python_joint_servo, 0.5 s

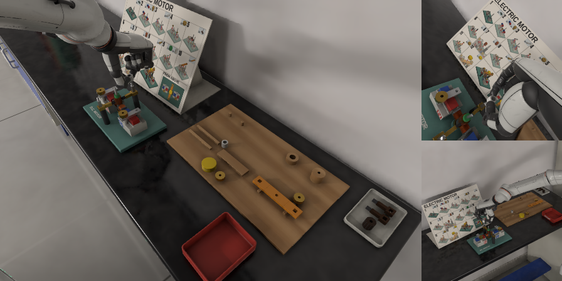R joints -14 21 98 -17 24 8, 728 180 121, 6 1 -100, 99 15 6, 3, tips 24 48 154, 26 81 156, 9 64 89, -14 60 80, -31 59 73. Torso joints 530. Base. Camera 216 -368 606, 60 33 -73, 47 -88 -1
arm.servo_j([-0.252, 0.359, 1.715, -0.289, 0.420, 0.142])
arm.gripper.move(0.003)
arm.move_thumb(0.024, 0.048, 0.154)
arm.move_index(0.026, 0.081, 0.156)
arm.move_middle(0.009, 0.064, 0.089)
arm.move_ring(-0.014, 0.060, 0.080)
arm.move_little(-0.031, 0.059, 0.073)
torso.move(0.530)
base.move(0.000, 0.000, 0.000)

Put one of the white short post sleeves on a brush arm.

arm.servo_j([-0.250, 0.371, 1.719, -0.273, 0.410, 0.135])
arm.gripper.move(0.000)
arm.move_thumb(0.025, 0.054, 0.152)
arm.move_index(0.027, 0.075, 0.154)
arm.move_middle(0.009, 0.063, 0.089)
arm.move_little(-0.030, 0.059, 0.073)
